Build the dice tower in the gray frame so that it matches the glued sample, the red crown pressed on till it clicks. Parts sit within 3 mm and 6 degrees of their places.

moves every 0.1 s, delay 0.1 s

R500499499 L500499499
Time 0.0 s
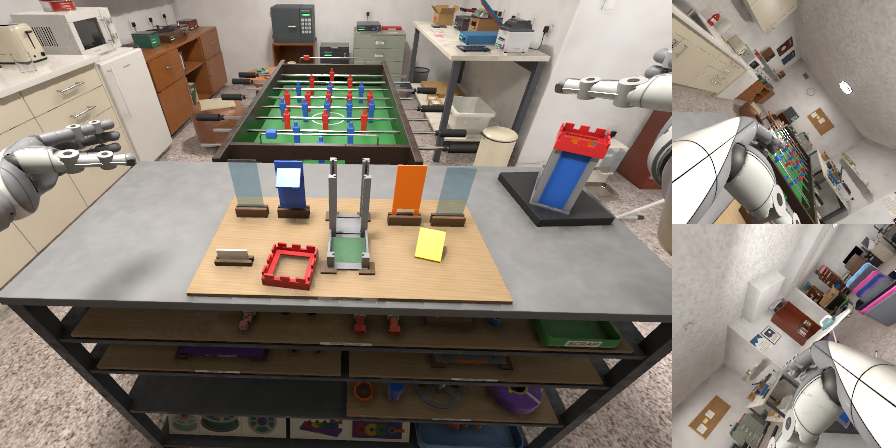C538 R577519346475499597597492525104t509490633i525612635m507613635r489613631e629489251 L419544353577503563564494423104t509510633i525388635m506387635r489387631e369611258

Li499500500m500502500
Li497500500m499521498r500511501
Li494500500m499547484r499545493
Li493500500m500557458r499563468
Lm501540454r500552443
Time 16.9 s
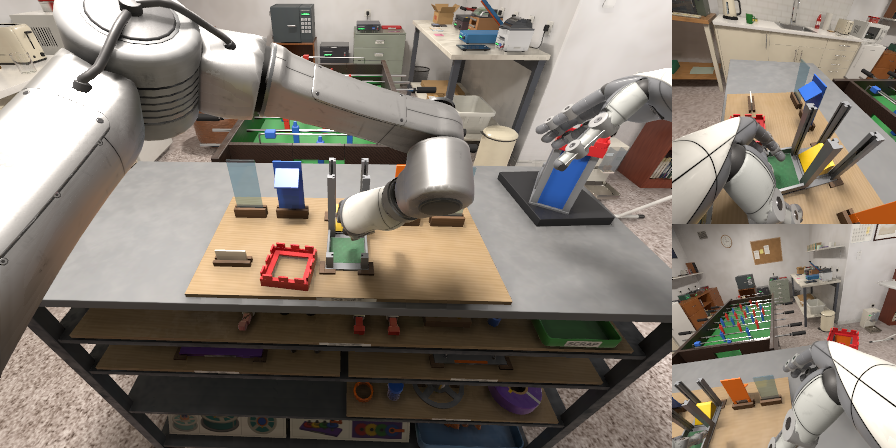C539 R574545358438577514532509594104t509490633i525612635m506613635r489613631e648538262 L512590368520576562597476498041t512488634i516410635m507453580r489456571e452513325

R471490507506481500500e491507526
R477491505505485500500e493506520
R483493503504489500500e494503515
R490496501e497503508
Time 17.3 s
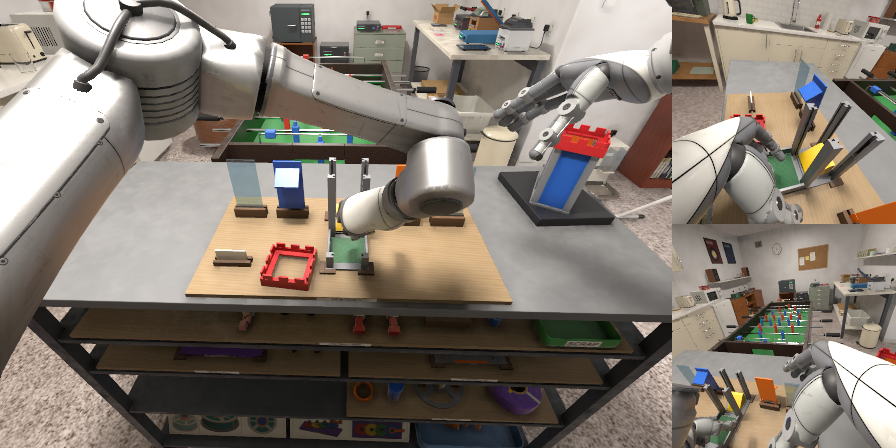C539 R562541360436577502505501600104t509490633i525612635m507613635r489613631e645540273 L512590368520576562597476498041t512488634i516410635m507453580r489456571e453513325

R495498500501498501500e499502503
Re499501502
hold
hold
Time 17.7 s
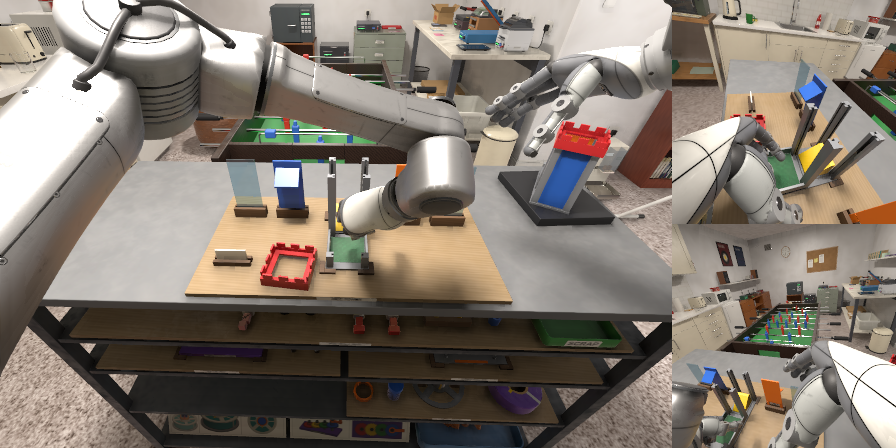C539 R561541361435576501502500600104t509490633i525612635m506613635r489613631e644540275 L512589368520576562597476498041t512488634i516410635m507453580r489456571e453512325

hold
R499499498
R498498497
hold
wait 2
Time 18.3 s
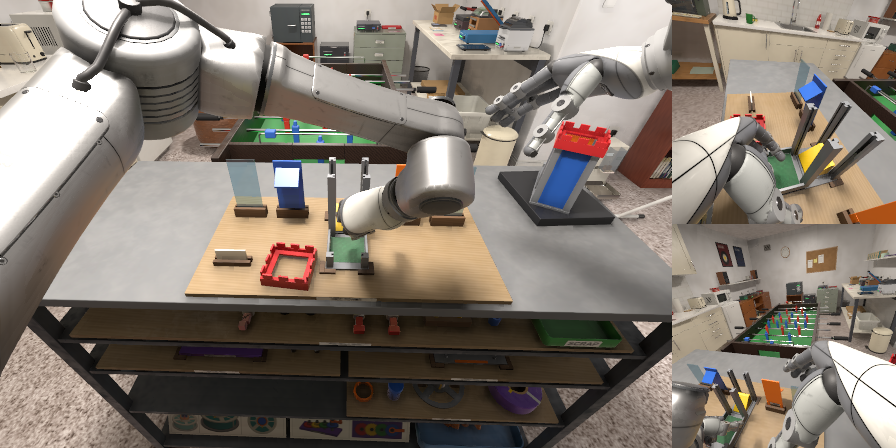C539 R561541360435576501502500600104t509490633i525612635m506613635r489613631e644540275 L512589368520576562597476498041t512488634i516410635m507453580r489456571e453512325

hold
Rr500493501
Rr499465497
Ri501500500r499436471
Rr500444448
Rr500472448
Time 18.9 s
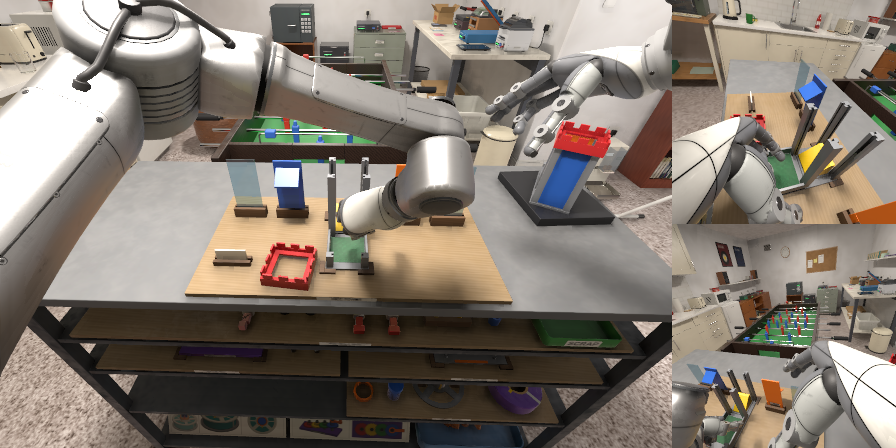C539 R561541360435576501502500600104t509490633i525612635m506613635r489558614e644540275 L512589368520576562597476498041t512488634i516410635m507453580r489456571e453512325

Rr501494474
Rr501499493
Rr501500496
R497500502500500499500t501505501i500496501m500497500 L497497498500502500500
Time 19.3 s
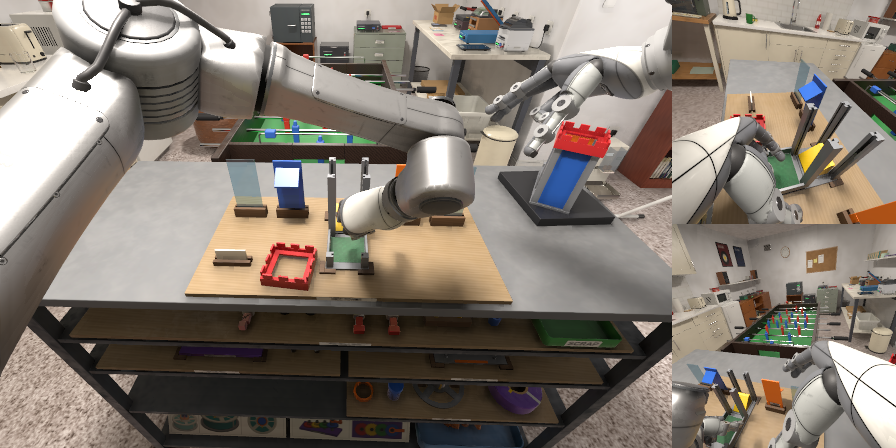C539 R561541360435576501502500600104t509490633i526612635m506613635r489543575e644540275 L512589368520576562597476498041t512488634i516410635m507453580r489456571e453512325

R492503509t501508501i500493501m500493500r500500497 L492494497501505501500
R484507518500500498500t502510500i500491500m500491500 L483490496501509502500
R476512529500500497500t502510500i500490500m500490500 L474485497501513502500
R470515536500500497500t502510500i500490499m500490500 L469481498502515502500
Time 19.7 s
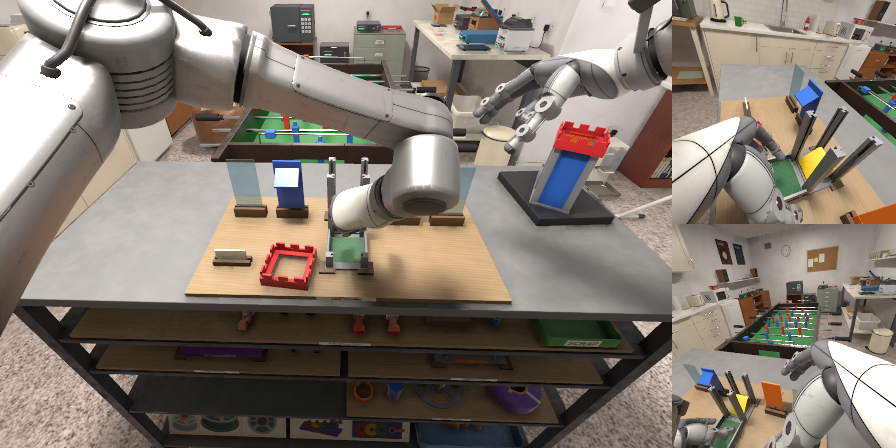C538 R556543366437578501502500600088t510500634i526603636m506605635r489543572e641541280 L508587367525576560597478488041t512488634i516410635m507453580r489456571e448510325

R468519539500501496500t502510500i500490500m500489500 L468480501502517503500
R470522539500501496500t502510500i500490500m500489500 L470481503502518503500
R471524537500501496500t502510500i500490500m500489500 L471482504502518503500
R474529534500501496500t502510500i500489500m500489500 L472482505502518503500
